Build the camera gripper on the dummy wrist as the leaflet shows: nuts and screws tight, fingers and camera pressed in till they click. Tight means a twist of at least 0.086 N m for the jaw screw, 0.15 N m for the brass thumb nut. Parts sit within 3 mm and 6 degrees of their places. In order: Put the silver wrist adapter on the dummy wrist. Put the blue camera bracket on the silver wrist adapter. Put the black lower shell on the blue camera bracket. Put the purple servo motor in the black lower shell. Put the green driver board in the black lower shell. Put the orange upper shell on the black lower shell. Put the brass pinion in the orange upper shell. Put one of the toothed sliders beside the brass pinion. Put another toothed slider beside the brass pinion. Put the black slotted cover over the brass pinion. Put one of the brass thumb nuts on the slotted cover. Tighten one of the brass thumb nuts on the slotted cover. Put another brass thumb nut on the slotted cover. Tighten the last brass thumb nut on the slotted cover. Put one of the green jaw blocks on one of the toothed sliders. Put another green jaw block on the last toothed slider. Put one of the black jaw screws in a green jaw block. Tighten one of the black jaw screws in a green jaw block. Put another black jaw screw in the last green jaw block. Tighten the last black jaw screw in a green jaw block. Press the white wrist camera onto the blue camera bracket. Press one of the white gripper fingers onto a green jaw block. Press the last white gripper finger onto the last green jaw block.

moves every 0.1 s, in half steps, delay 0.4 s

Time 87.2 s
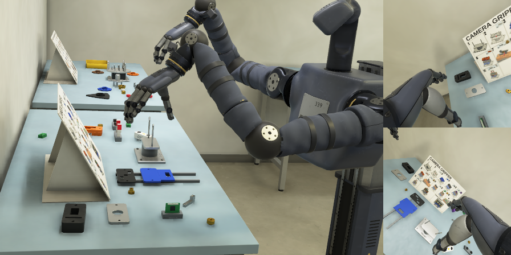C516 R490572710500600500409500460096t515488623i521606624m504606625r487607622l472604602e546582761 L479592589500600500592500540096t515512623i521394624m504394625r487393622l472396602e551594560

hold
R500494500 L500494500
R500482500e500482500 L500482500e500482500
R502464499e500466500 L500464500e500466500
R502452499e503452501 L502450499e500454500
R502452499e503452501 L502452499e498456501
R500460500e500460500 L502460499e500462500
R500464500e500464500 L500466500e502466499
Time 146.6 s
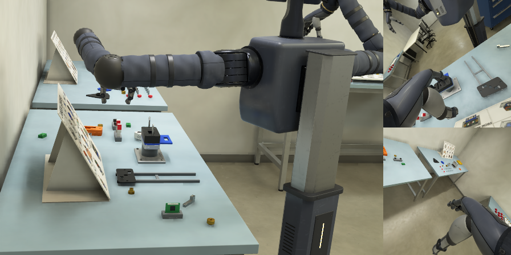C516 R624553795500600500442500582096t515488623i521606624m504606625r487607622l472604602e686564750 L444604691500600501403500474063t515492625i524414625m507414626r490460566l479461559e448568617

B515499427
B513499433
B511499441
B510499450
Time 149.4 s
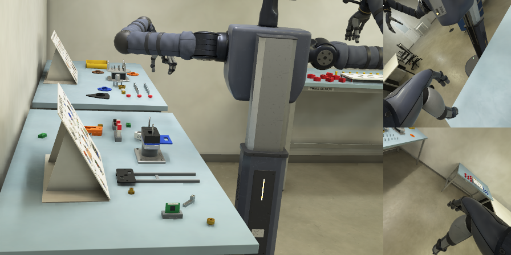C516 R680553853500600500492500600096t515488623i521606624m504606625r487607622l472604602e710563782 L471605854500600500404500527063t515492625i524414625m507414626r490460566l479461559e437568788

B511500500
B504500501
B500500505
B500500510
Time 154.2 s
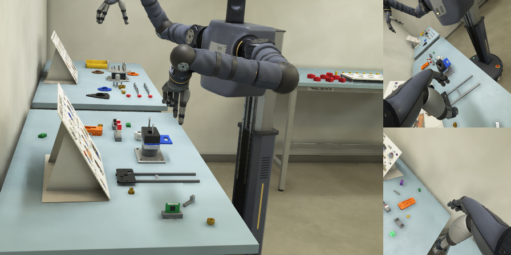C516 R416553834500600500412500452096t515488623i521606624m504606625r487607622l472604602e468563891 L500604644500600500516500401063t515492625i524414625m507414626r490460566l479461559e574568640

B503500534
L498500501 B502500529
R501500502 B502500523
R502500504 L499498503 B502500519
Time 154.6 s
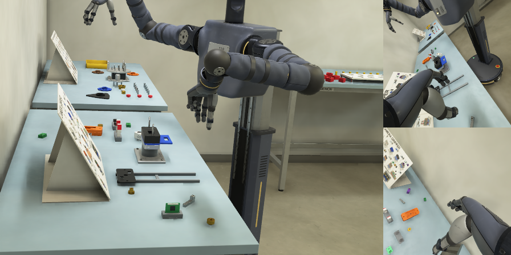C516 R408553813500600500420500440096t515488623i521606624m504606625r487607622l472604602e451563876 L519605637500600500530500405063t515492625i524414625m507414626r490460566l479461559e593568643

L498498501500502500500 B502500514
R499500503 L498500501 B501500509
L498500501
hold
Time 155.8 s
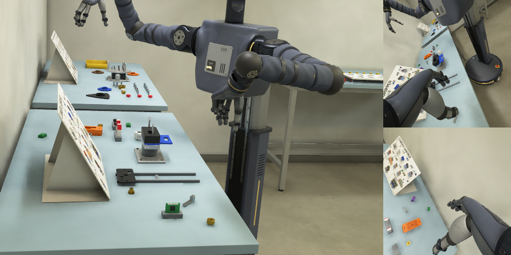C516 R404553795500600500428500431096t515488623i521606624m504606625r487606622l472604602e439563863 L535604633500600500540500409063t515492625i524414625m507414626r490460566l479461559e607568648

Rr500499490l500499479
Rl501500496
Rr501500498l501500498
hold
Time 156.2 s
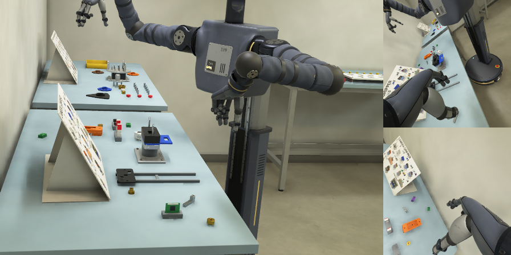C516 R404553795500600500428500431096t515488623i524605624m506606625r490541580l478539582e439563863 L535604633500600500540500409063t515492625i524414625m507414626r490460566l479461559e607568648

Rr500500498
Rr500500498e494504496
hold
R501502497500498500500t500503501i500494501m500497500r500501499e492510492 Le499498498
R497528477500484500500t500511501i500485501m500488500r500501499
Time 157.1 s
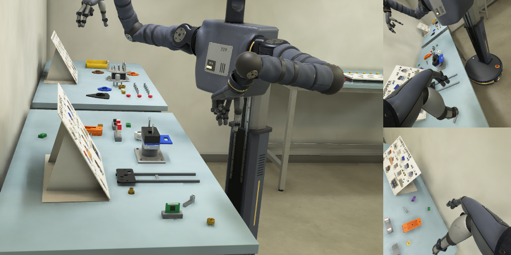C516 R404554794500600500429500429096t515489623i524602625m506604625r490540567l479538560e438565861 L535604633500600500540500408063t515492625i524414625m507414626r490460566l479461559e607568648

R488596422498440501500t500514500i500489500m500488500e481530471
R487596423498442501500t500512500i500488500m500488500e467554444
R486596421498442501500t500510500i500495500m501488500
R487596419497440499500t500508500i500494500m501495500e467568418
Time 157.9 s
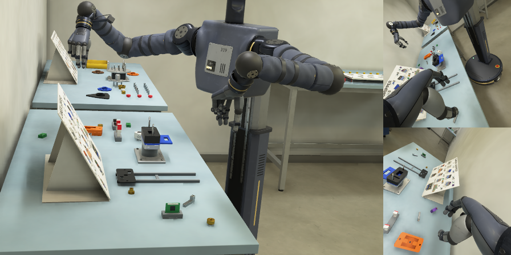C516 R399592764500600500502500400039t515520624i524573626m506573625r490540566l479538560e431582848 L535604633500600500540500409063t515492625i524414625m507414626r490460566l479461559e607568648

R488596422501440502500
R488596422498442501500i500501500
R487594425498442501500
R491584439499452503500
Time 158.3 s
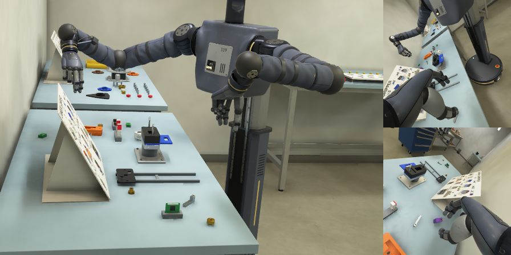C516 R397613747501600500545500410031t515523624i524569625m507570625r490540566l479539560e426594828 L535604633500600500540500409063t515492625i524414625m507414626r490460566l479461559e607568648

R494572455499464503500
R495556478499480503500
R497536493
R498518501
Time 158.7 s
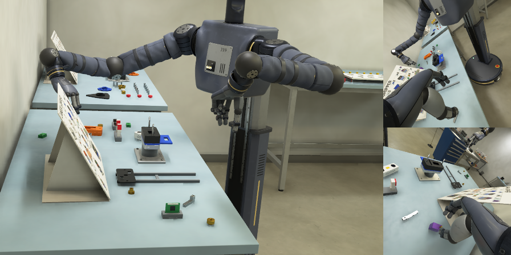C516 R395634730501600500578499437032t515523624i524570625m506570625r490540566l479539559e424598803 L535604633500600500540500409063t515492625i524414625m507414626r490460566l479461559e607568648

R501506502
hold
hold
hold
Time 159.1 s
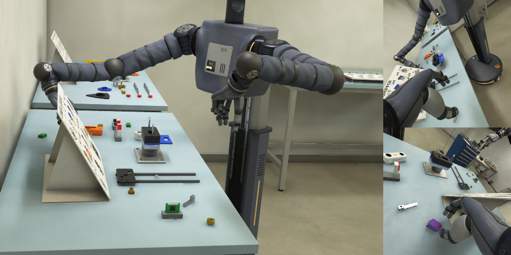C516 R394644726500600500585500448032t515523624i524570625m506570625r490540566l479539559e426598790 L535604633500600500540500409063t515492625i524414625m507414626r490460566l479461559e607568648

hold
R500516504502502499500
R499532507
R501536506
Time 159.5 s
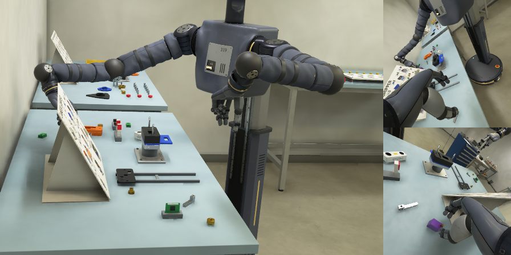C516 R394645726500600499585500447032t515523624i524570625m506570625r490540566l479539559e426598791 L535604633500600500540500409063t515492625i524414625m507414626r490460566l479461559e607568648

R499528503500502500500
R500522500
R500520500
hold
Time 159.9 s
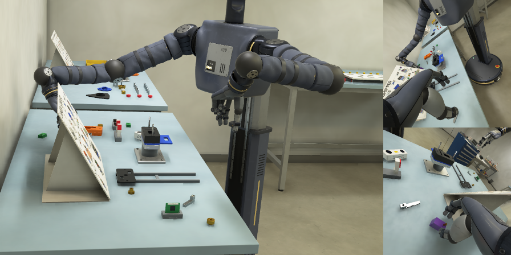C516 R394649727500600500585500447032t515523624i524570625m506570625r490540566l479539559e426599791 L535604633500600500540500409063t515492625i524414625m507414626r490460566l479461559e607568648

R500504500
hold
R501500502
hold
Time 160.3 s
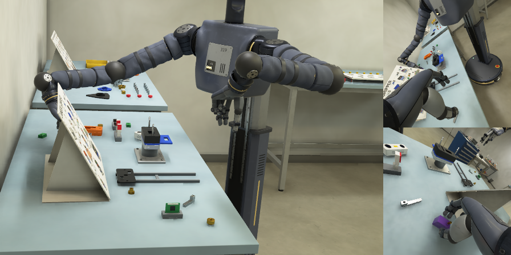C516 R394654727501600500584500446032t515523624i524570625m506570625r490540566l479539559e427601790 L535604633500600500540500409063t515492625i524414625m507414626r490460566l479461559e607568648

Rt500504500i500497501m500496500
Rt500505500m500495500
Rt500505500i500496500m500495500
Rt500505500i500493500m500495500
Rt500504500m500495500
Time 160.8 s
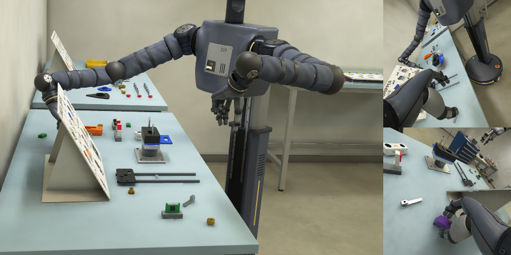C516 R394654727500600500584500446031t515524624i524570625m506570625r490540566l479539559e427601790 L535604633500600500540500409063t515492625i524414625m507414626r490460566l479461559e607568648

Rt500504500i500494500m500495500
Rt500501499i500498499m500499499
Rt500506499i499497499m500498499r500500499
Rt501510497i499496498m500496498r500500497l500500498
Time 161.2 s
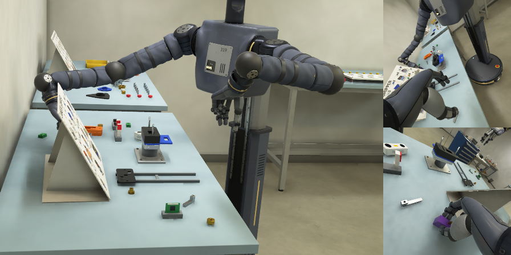C516 R394654727500600500584500446019t515530624i524564626m506564626r490540566l479539559e427601790 L535604633500600500540500409063t515492625i524414625m507414626r490460566l479461559e607568648

Rt501513496i499495498m500495498
Rr500500497l501500497
Ri499493499m499494498r500500497
Rt501511497l501501498
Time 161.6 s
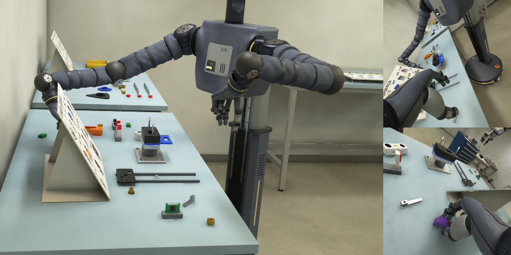C516 R394654727500600500584500446017t515530625i524562626m506562625r490540566l479539559e427601790 L535604633500600500540500409063t515492625i524414625m507414626r490460566l479461559e607568648

Ri499493498r500500497l500500498
hold
R500498500r500500497l500500498
R500486500
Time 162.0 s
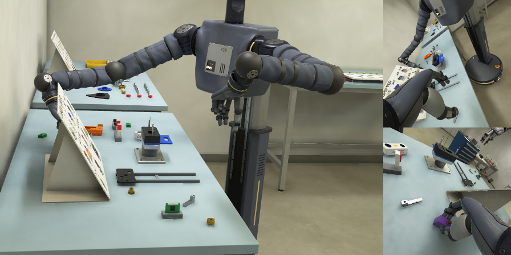C516 R394654727500600500584500446016t515531624i524562626m506562625r490540562l479540556e427601790 L535604633500600500540500409063t515492625i524414625m507414626r490460566l479461559e607568648

R500470500r499501498l500501498
R500450500
R500432500
R502406499r500501499l500501499
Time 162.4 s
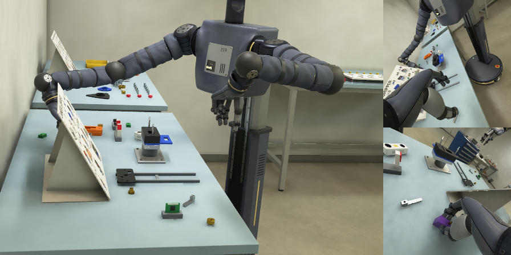C516 R394654727500600500584500446015t515531624i524561625m506562625r491540559l479540554e427601790 L535604633500600500540500409063t515492625i524414625m507414626r490460566l479461559e607568648

R508392499500506500500e484470518
R533406495500528500500e491494545
R555434492500550500500r500501499
R572466491502562499500
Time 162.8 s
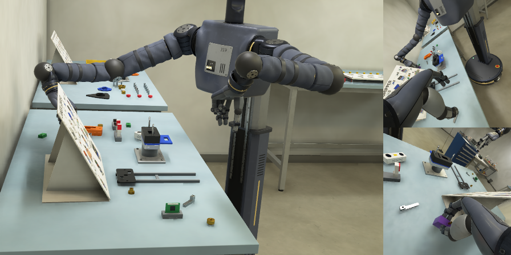C516 R394642727500600500584500446015t515531624i524561625m506562625r490541557l478541552e426599792 L535604633500600500540500409063t515492625i524414625m507414626r490460566l479461559e607568648

R576488489499566498500
R578498488499568498500
R578500488499568498500
R580498488499568498500
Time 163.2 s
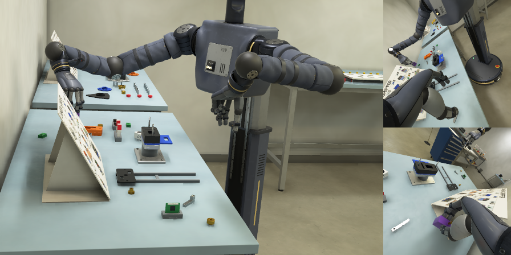C516 R402624726499600501568501427015t515531624i524561625m506562625r490542556l478542552e424598801 L535604633500600500540500409063t515492625i524414625m507414626r490460566l479461559e607568648

R580500488499566498500
R578500488499566498500
R577500487500566500500
R577500487500566500500
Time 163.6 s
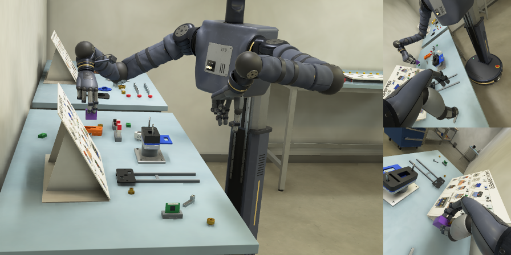C516 R419623723500600501525501403015t515531624i524561625m506562625r490542556l478542551e428605815 L535604633500600500540500409063t515492625i524414625m507414626r490460566l479461559e607568648

R577500487500568500500
R577500487500568500500
R574498486500566500500
R561498489502554499500
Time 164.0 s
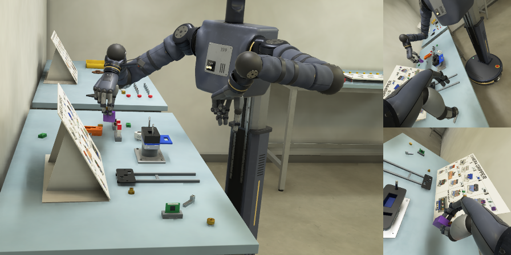C516 R435623721500600500476500403015t515531624i524561625m506562625r490542556l478542551e432610817 L535604633500600500540500409063t515492625i524414625m507414626r490460566l479461559e607568648

R546496491502540499500e503494431
R542498491502532499500e447426449
R538498492500532500500e413366450
R535500496502536499500e422338434
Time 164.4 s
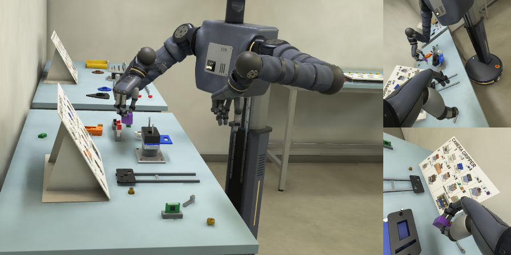C516 R451623719501600499434500425015t515531624i524561625m506562625r490542556l478542551e438618802 L535604633500600500540500409063t515492625i524414625m507414626r490460566l479461559e607568648

R540502496503538497500e452342418
R543500495503540497500e485360409
R543500495502540499500e507388410
R543506493502538499500e526416413
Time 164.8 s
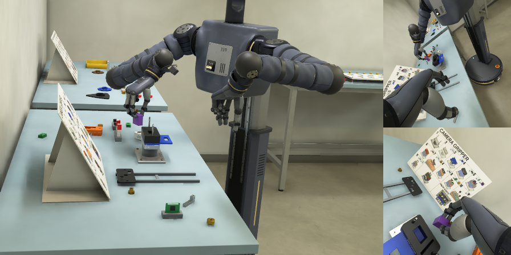C516 R460623717500600499417499444015t515531624i524561625m506562625r490542556l478542551e430605789 L535604633500600500540500409063t515492625i524414625m507414626r490460566l479461559e607568648

R531512496502530499500e525446437
R514518498e513472470
R503516501e505490491
R499508503e503494497
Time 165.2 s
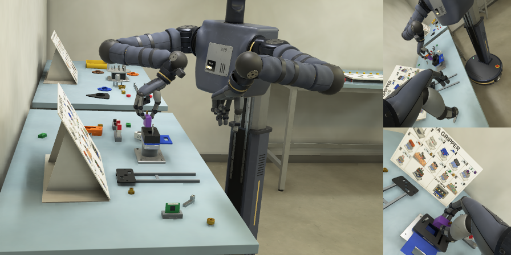C516 R469624716500600499405500470015t515531624i524561625m506562625r490542556l478542551e426577770 L535605633500600500540500409063t515492625i524414625m507414626r490460566l479461559e607568648

Re502500499
hold
Rt500511497l500500499
hold
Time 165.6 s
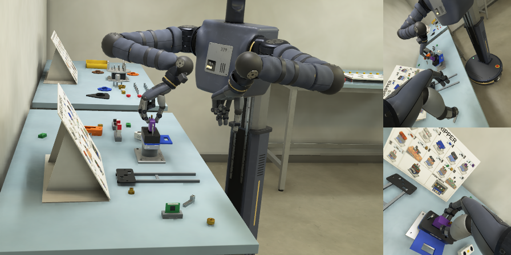C516 R472627716500600500402500479015t515531624i524561625m506562625r490542556l478542551e429569762 L535605633500600500540500408063t515492625i524414625m507414626r490460566l479461559e607568648

hold
R500500500
hold
hold
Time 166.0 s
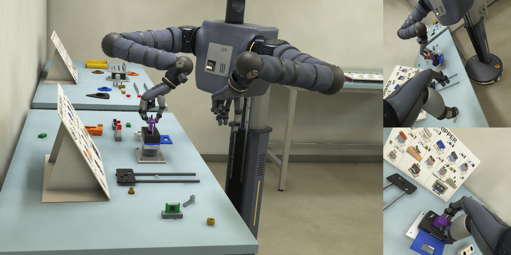C516 R472627716500600500402500479015t515531624i524561625m506562625r490542556l478542551e429569762 L535604633500600500540500409063t515492625i524414625m507414626r490460566l479461559e607568648

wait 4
R499502503499504503500e502492495
R500506504500506504500e506488489
R499508503e505488491
R500506500e502484495
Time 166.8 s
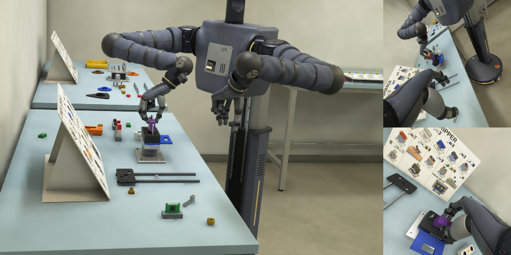C516 R472627716501600500402501479015t515531624i524561625m506562625r490542556l478542551e429569762 L535604633500600500540500409063t515492625i524414625m507414626r490460566l479461559e607568648

R500506500e504484494
R501506502e502480495
R501506502e502480495
R500504500e502486495
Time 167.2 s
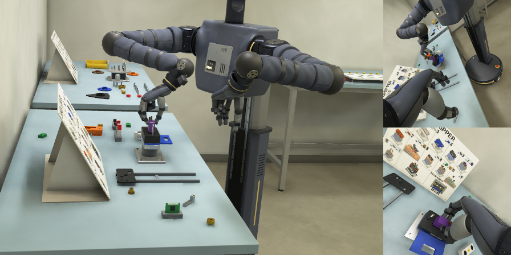C516 R472629716498600500402498482015t515531624i524561625m506562625r490542556l478542551e430567761 L535604633500600500540500409063t515492625i524414625m507414626r490460566l479461559e607568648

Re501494497
hold
hold
hold
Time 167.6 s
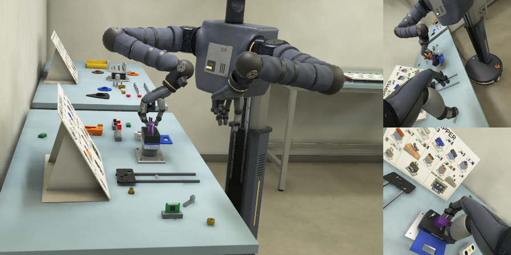C516 R472630716498600500402499481015t515531624i524561625m506562625r490542556l478542551e431563759 L535604633500600500540500409063t515492625i524414625m507414626r490460566l479461559e607568648

hold
R500514500
R501528502
R501528502
R500520500
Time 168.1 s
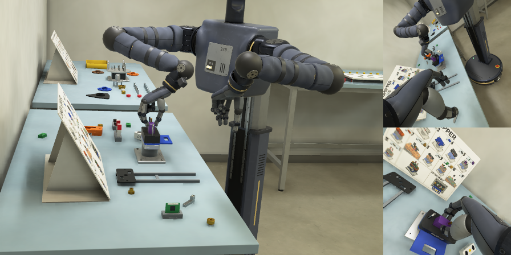C516 R472630716499600500402499482015t515531624i524561625m506562625r490542556l478542551e431563759 L535604633500600500540500409063t515492625i524414625m507414626r490460566l479461559e607568648

R500510500
hold
Rt502511497m500494497r500501500
hold
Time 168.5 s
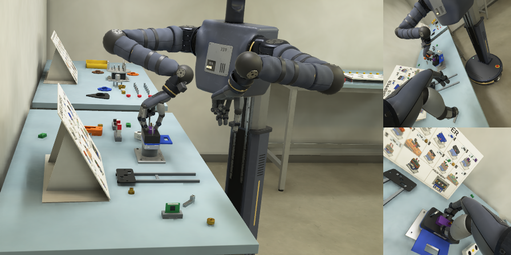C516 R472635716499600500402499482015t514531624i524561625m506562625r490542556l478542551e431565759 L535604633500600500540500409063t515492625i524414625m507414626r490460566l479461559e607568648

hold
Rt501506499i500497499m500497499
Rt499500500i500499500m500500501r500499500
Rt500498500i500501500m500501500
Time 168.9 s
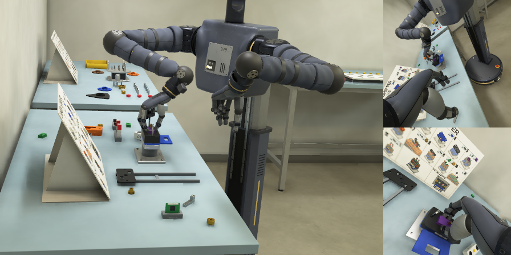C516 R472635716499600500402499482015t514531624i524561625m506562625r490543556l478542551e431566759 L535604633500600500540500409063t515492625i524414625m507414626r490460566l479461559e607568648

Rt500497500i500503500m500502500
Rt500496500i500504500m500504500
Rt500496500m500504500
Rt500495500
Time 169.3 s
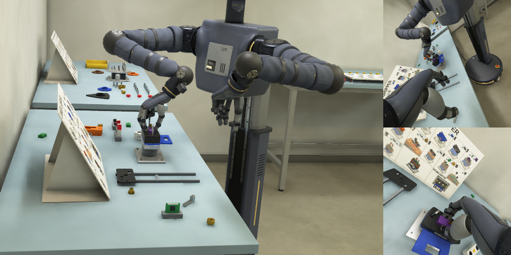C516 R472635716499600500402499482017t514531624i524562626m506563626r490543556l478542551e431566759 L535604633500600500540500409063t515492625i524414625m507414626r490460566l479461559e607568648

Rm499503500
Rt500496501i500501500
Rt500496501
Rm500499500
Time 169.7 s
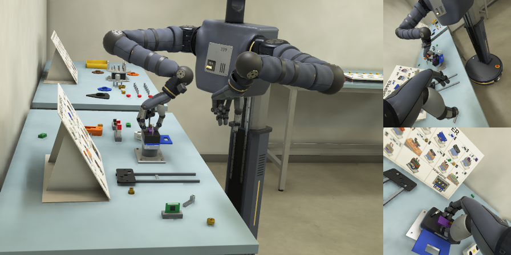C516 R472635716499600500402499482023t514528624i524566626m506566625r490542556l478542551e431566759 L535604633500600500540500409063t515492625i524414625m507414626r490460566l479461559e607568648

hold
R501504502
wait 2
Lt499501500i499499500m500501500
Lt500505501i498494501m499512496
Lt500512500i495487500m498530481
Lt500516499i494484499m499537463
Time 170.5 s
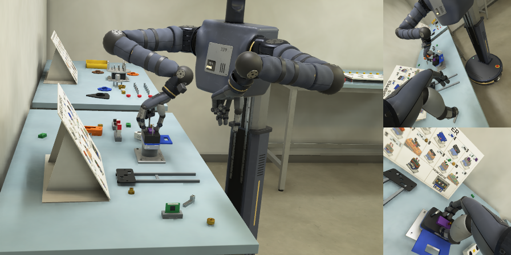C516 R472635716499600500402499482026t515526624i524567626m505567625r490542556l478542551e431566759 L535604633500600500540500409063t515492625i524414625m507414626r490460566l479461559e607568648

Rt500496501 Lt500515498i494487498m500528460
Li496493498m501513471
Lm501504487
Lm501502493
Lm500500495
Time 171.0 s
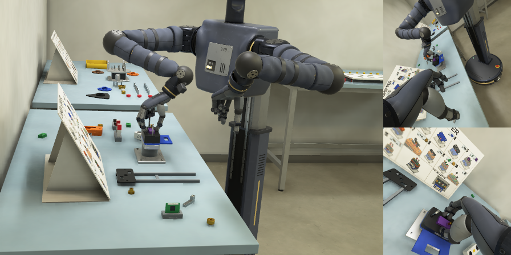C516 R472635716499600500402499482026t515526624i524567626m505567625r490542556l478542551e431566759 L535604633500600500540500409066t515503625i520402626m505443607r490460566l479461559e607568648

Lm500500497
Lt500495501i499502500
R501494502 L485514485500484500500t500485501i499510501
R500480500t499496500 L465532465500464500500t500484501i500512501
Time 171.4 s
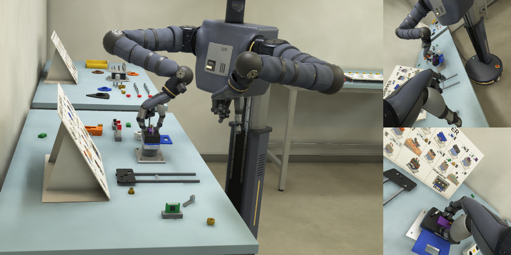C516 R472635716499600500402499482026t515526624i524567626m505567625r490542556l478542551e431566759 L535604633500600500540500409071t515512623i516396624m506456578r490460566l479461559e607568648

R486466504500492500500t499500500i500501500m500501500r500499502l500499501e494448511 L449548448500446500500t500487500i500510500
R467456510500482500500t500503500m501501500r500497503l500499503e481420536 L441554438500436500500t500487500i500509499
R435456521500464500500t501503500r500499506l501498506e455436593 L436558436498432501500t500493500i500511500
R404462535500446500500r500499504 L436558436498430501500t500497500i500501500
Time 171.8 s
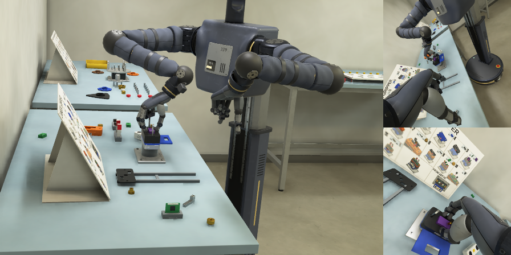C516 R472635717499600500402499482028t515524625i524567626m505567625r490542556l478542551e431566759 L534605632500600500544500410064t515507624i515400626m506456575r490460566l479461559e607568648

R383468541500434500500r500500503l500500502 L434556437498430501500t500489499i500509500m500500498r500500499l500499499
R379468543500430500500r500500502l500500502 L434556437498430501500t500497500i500503500m500500499r500500501l500499500
R387470540500434500500r500500502 L438556437498432501500t500490499i501512499m500500499r500500499l500500499
R393470535500438500500r500500502 L443554437496436502500t500503501i500499500l500500501
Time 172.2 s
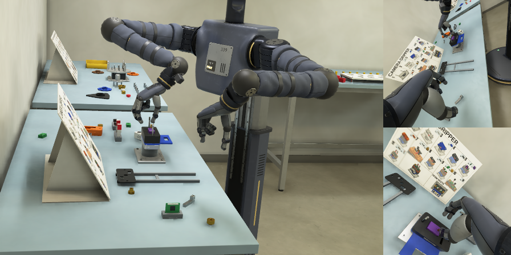C516 R465627718499600500405499468028t514525625i524568626m506568625r490540559l478540553e426554768 L522617619500600501578500438039t515490624i515414625m506456575r490460566l479461559e602572646

R400472532502442499500r500500502l500500502e526500632 L450550445496444502500i500498500m500500501r499500500
R408474529500446500500r500500502e527498599 L460544458498456501500r500500501
R416478527498450501500 L470540470498466501500t500502500
R418478526500452500500l501500501 L478534479498478501500
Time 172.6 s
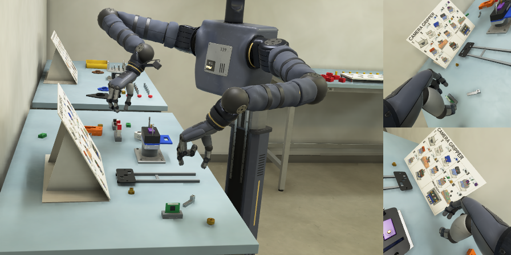C516 R440620726499600500431499427027t515525624i524568626m506568625r490540563l478539557e418549811 L508629605501600501599500483030t515484624i515421625m506456573r490460566l479461559e594576645

R420478526500454500500 L491528489498490501500
R421478525500454500500e503526516 L498524496
R418480526500450500500e495534498 L502516499
R409478530500446500500e488536481 L501508502e502494499
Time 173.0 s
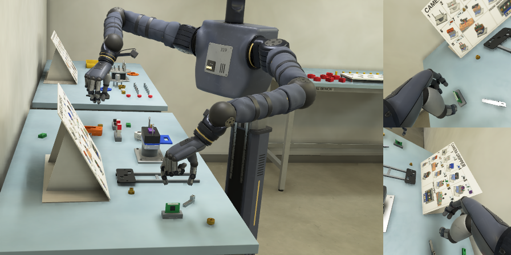C516 R421615732500600500465500406027t515525624i524568626m506568625r490540565l478539559e422550834 L500638596500600501599500517033t515486625i515420625m506456574r490460566l479461560e586580644

R407474531500444500500e482528462 Le499494498
R410476530500446500500
R425480523501454502500
R457488512501472502500
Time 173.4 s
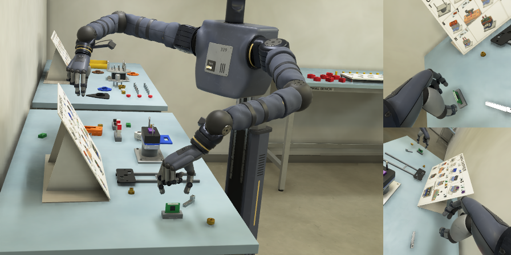C516 R403610738500600500499500400027t515525624i524568626m506568625r490540566l479539560e423554837 L499643594500600500598500522034t515487625i515420625m506456574r490460566l479461560e584582645

R486496504
R499498503
hold
hold
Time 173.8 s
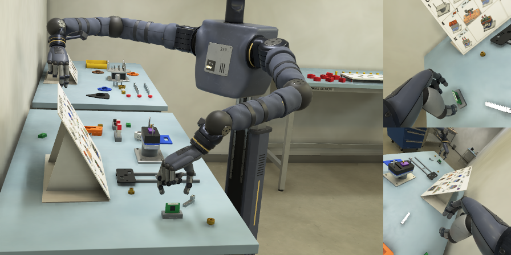C516 R384605743500600500536500407027t515525624i524568626m506568625r490540566l479539560e419558827 L498644595500600500598500521034t515487625i515420625m506456574r490460566l479461560e584581645

L499502498
L497516499
L496530500500498500500
L496532500
